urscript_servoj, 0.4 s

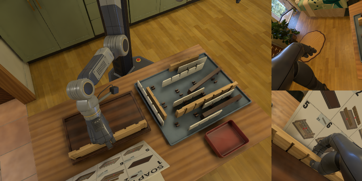R joints 54 40 21 65 12 -74 -44, 381 -679 79, 1 -2 -100, 87 -50 2, 11, tips 17 34 124, 24 60 125, 7 59 125, -10 43 56, -22 42 51. L joints -12 41 -4 110 -8 -115 10, 493 113 266, 0 0 -100, -100 0 0, 96, tips 15 12 123, 21 -106 124, 4 -106 125, -13 -107 122, -28 -104 102. Torso joints 670. Base. Camera 603 -761 759, -32 40 -86, 83 55 -5
servoj([0.9390, 0.7059, 0.3681, 1.1283, 0.2061, -1.2912, -0.7738]) # right
rq_move(227) # right
set_thumb([0.017, 0.034, 0.124]) # right
set_index([0.024, 0.060, 0.125]) # right
set_middle([0.007, 0.059, 0.125]) # right
set_ring([-0.010, 0.043, 0.056]) # right
set_little([-0.022, 0.042, 0.051]) # right
servoj([-0.2135, 0.7163, -0.0629, 1.9275, -0.1358, -2.0132, 0.1760]) # left
rq_move(0) # left
set_thumb([0.015, 0.012, 0.123]) # left
set_index([0.021, -0.106, 0.124]) # left
set_middle([0.004, -0.106, 0.125]) # left
set_ring([-0.013, -0.107, 0.122]) # left
set_little([-0.028, -0.104, 0.102]) # left
set_torso([0.670])
set_base([0.000, 0.000, 0.0000])

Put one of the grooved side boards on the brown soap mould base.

servoj([0.9403, 0.7024, 0.3658, 1.1058, 0.2009, -1.2687, -0.7791]) # right
rq_move(255) # right
set_thumb([0.018, 0.054, 0.117]) # right
set_index([0.022, 0.050, 0.122]) # right
set_middle([0.006, 0.049, 0.121]) # right
set_ring([-0.011, 0.043, 0.056]) # right
servoj([-0.2146, 0.7168, -0.0638, 1.9263, -0.1368, -2.0129, 0.1772]) # left
